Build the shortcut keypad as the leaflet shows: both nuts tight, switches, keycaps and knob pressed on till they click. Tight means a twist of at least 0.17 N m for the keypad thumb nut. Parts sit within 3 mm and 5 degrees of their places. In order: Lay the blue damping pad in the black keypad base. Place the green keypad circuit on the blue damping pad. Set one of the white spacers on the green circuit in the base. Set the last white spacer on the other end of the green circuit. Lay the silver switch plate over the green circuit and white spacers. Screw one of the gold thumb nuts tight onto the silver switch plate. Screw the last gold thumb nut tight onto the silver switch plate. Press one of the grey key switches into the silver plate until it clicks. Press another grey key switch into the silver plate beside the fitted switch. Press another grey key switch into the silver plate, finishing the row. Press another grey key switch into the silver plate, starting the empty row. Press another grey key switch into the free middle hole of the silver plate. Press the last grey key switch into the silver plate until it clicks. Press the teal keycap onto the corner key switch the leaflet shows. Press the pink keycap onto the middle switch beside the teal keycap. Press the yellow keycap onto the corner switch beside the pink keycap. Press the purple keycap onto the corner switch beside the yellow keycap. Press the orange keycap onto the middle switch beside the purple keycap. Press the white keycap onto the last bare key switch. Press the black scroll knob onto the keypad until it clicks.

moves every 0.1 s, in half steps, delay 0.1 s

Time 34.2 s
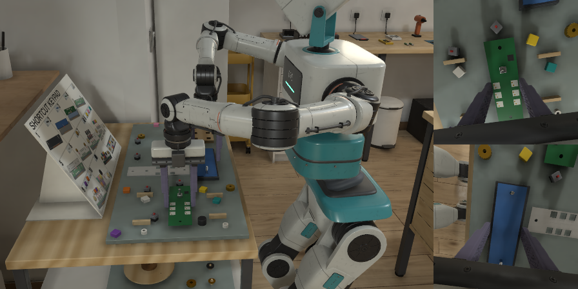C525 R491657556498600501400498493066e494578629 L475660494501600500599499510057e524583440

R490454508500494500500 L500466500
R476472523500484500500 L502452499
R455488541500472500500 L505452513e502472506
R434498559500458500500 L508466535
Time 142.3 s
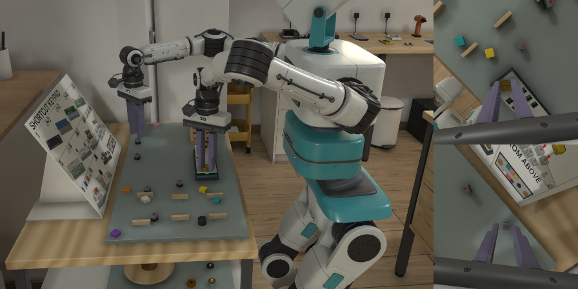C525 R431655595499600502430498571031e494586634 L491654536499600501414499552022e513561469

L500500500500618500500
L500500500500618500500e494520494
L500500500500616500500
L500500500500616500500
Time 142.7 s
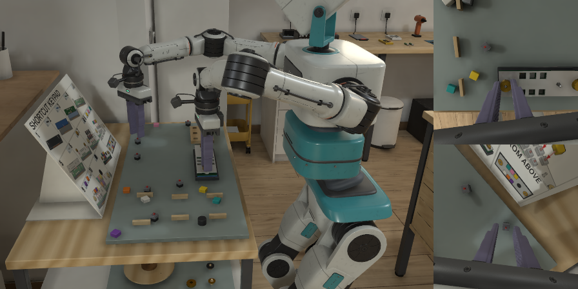C525 R431655595499600502430498571031e494586634 L491654536500600501476499597022e512566467

L500500500500618500500
L500500500500618500500
L500500500500616500500e497514497
L500500500500616500500
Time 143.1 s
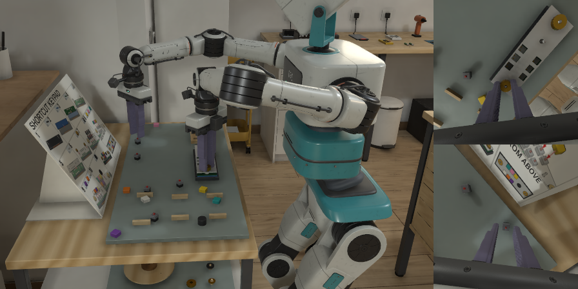C525 R431655595499600502430498571031e494586634 L491654536501600500569499572022e510572465

L500500500500618500500
L500500500500618500500
L500500500500618500500e499510496
L500500500500618500500
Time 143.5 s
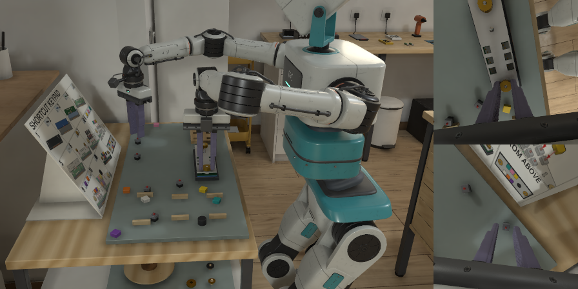C525 R431655595499600502430498571031e494586634 L491654535501600499600499490022e510575464

L500502500500616500500
L500500500500616500500
L500500500500618500500
L500500500500618500500e499512496
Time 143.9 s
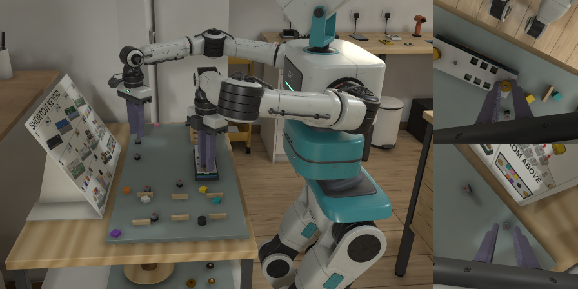C525 R431655595499600502430498571031e494586634 L491654535500600499554499416022e509578464

L500500500500618500500
L500500500500618500500
L500500500500616500500e499506498
L500500500500616500500
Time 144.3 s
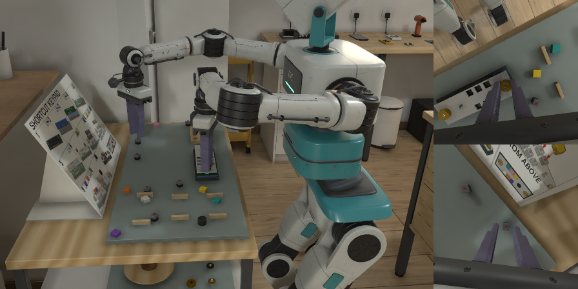C525 R431655595499600502430498571031e494586634 L490654536499600499478499402022e509582463

L500500500500610500500
L500500500500568500500
L500500500500522500500
hold
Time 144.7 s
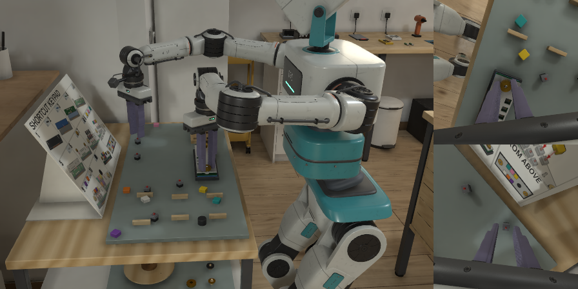C525 R431655595499600502430498571031e494586634 L490654536499600500418499443022e508583463

L500500500500500500500
L500500500500500500514
L500500500500500500509
hold
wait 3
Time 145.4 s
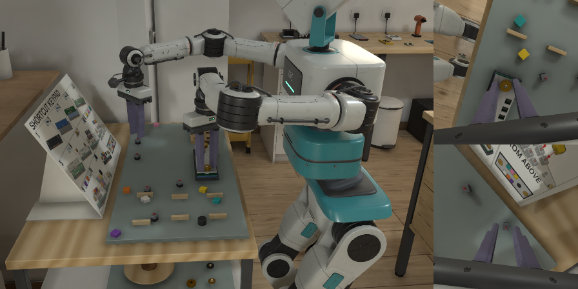C525 R431655595499600502430498571031e494586634 L490654536499600500418499443031e508583463

hold
L500500500500490500500
L500500500500474500500
L500500500500438500500
L500500500500402500500e501486504
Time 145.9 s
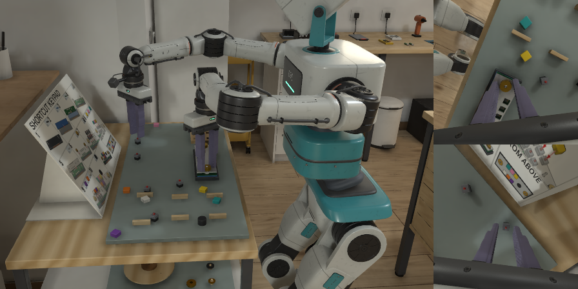C525 R431655595499600502430498571031e494586634 L490654536499600500428499431031e508583463

L500500500500386500500
L500500500500384500500
L500500500500382500500
L500500500500382500500e503484501
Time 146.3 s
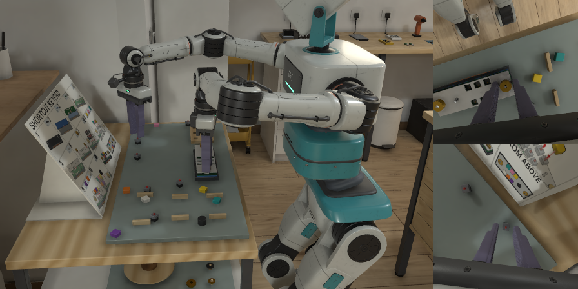C525 R431655595499600502430498571031e494586634 L490655535499600499506499400031e509581463

L500500500502382499500
L500500500500384500500
L500500500500384500500
L500500500500382500500e503482503
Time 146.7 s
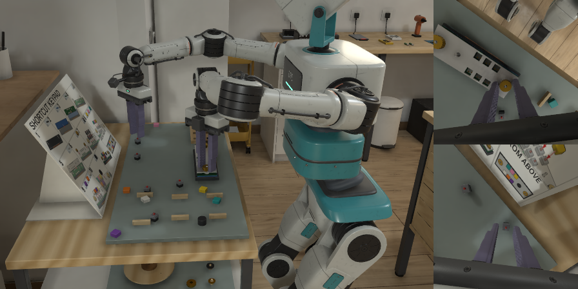C525 R431655595499600502430498571031e494586634 L491655535500600499575499434031e509578464

L500500500500382500500
L500500500501384502500
L500500500500384500500
L500498500500382500500e504480505
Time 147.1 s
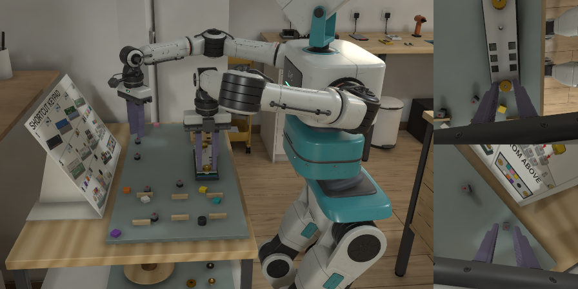C525 R431655595499600502430498571031e494586634 L491655535501600499598499517031e510575465

L500500500500382500500
L500500500501384502500
L500500500500384500500
L500498500500382500500e505476509
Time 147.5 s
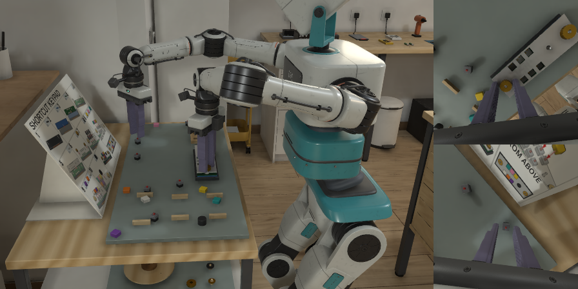C525 R431655595499600502430498571031e494586634 L491655536501600500548499588031e511571466

L500500500500382500500
L500500500500384500500
L500500500500384500500
L500500500500382500500e508472512
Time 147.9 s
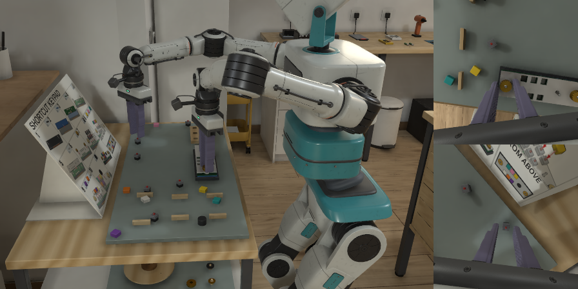C525 R431655595499600502430498571031e494586634 L491654536500600501451499587031e512566467

L500500500500382500500
L500500500500392500500
L500500500500434500500
L500500500500476500500
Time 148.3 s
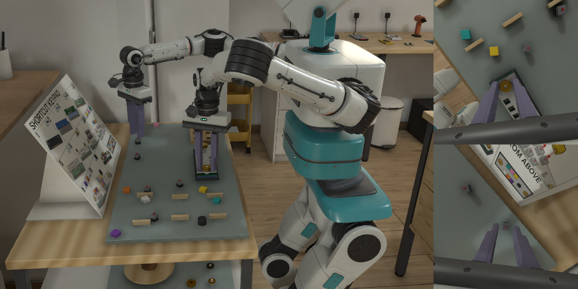C525 R431655595499600502430498571031e494586634 L490655536499600501403499523031e513561470

L500500500
hold
L500500500500502500495
hold
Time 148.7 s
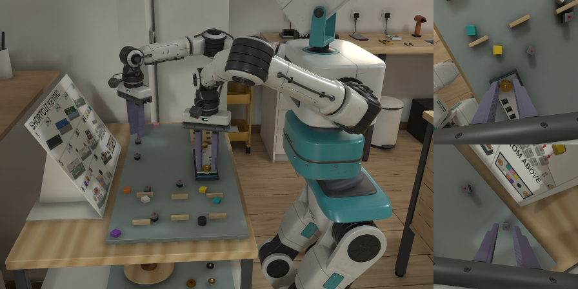C525 R431655595499600502430498571031e494586634 L490655536499600501402499518031e514560470

hold
hold
L500500500500500500495
hold
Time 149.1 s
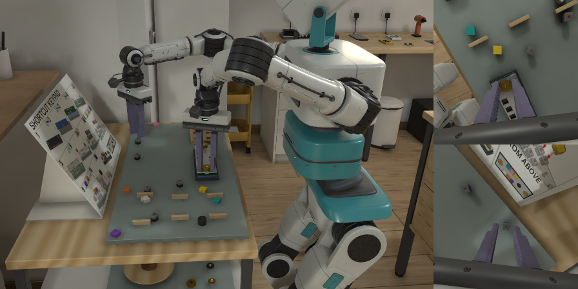C525 R431655595499600502430498571031e494586634 L490655536499600501402499519022e514560470

L500500500500500500495
hold
R500502500 L500500500500502500495
R500512500500496500500 L500500500500510500500
R498520501 L500500500500524500500
R498522501500498500500 L500500500500562500500
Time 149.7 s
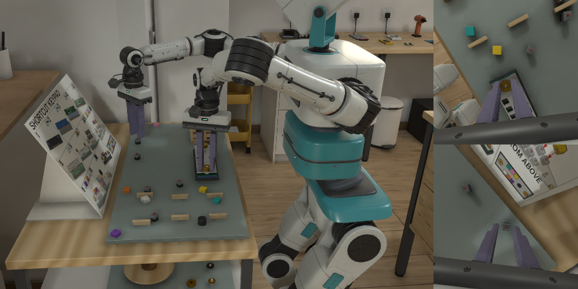C525 R431656595499600502429498571031e494587634 L490655536499600501402499522022e513560470

R500518500 L500500500500598500500
R502510499 L500500500500614500500
R500504500 L500500500500618500500e494520494
L500500500500618500500
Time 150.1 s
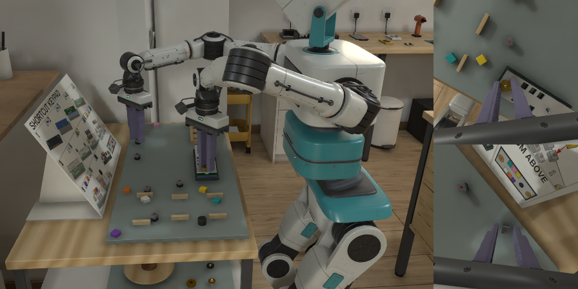C525 R431659595499600502429498570031e494589634 L491655536500600501436499577022e512565468

L500500500500616500500
L500502500500616500500
L500502500500618500500
L500502500500618500500e496516495
